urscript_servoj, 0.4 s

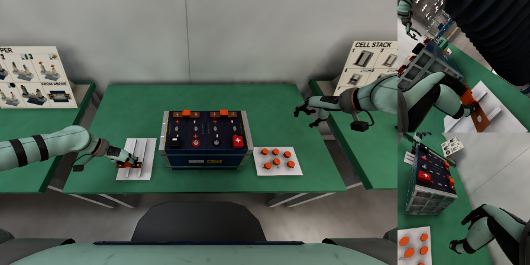R joints 37 98 -49 117 111 -41 -4, 410 -344 284, 0 0 -100, 76 65 0, 26, tips 13 13 104, 13 66 105, 5 37 62. L joints 36 74 -70 102 126 -46 -69, 335 284 90, 0 0 -100, -1 100 0, 25, tips 13 -20 104, 18 -58 105, 3 -58 105. Torso joints 327. Base. Head 0 54. Camera 90 0 703, 54 0 -84, 0 -100 0
servoj([0.6490, 1.7131, -0.8585, 2.0417, 1.9431, -0.7092, -0.0761]) # right
rq_move(172) # right
set_thumb([0.013, 0.013, 0.104]) # right
set_index([0.013, 0.066, 0.105]) # right
set_middle([0.005, 0.037, 0.062]) # right
servoj([0.6269, 1.2973, -1.2240, 1.7735, 2.1973, -0.7985, -1.2079]) # left
rq_move(176) # left
set_thumb([0.013, -0.020, 0.104]) # left
set_index([0.018, -0.058, 0.105]) # left
set_middle([0.003, -0.058, 0.105]) # left
set_torso([0.327])
set_base([0.000, 0.000, 0.0000])
set_head([-0.0009, 0.9499])

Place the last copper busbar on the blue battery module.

servoj([0.6492, 1.7125, -0.8586, 2.0409, 1.9432, -0.7096, -0.0763]) # right
rq_move(171) # right
set_thumb([0.013, 0.012, 0.105]) # right
set_middle([0.005, 0.037, 0.063]) # right
servoj([0.7560, 1.4642, -1.1753, 2.0033, 2.2366, -0.8831, -0.9824]) # left
rq_move(223) # left
set_thumb([0.014, -0.038, 0.099]) # left
set_index([0.017, -0.046, 0.102]) # left
set_middle([0.003, -0.052, 0.104]) # left
set_base([0.000, 0.000, -0.0005])
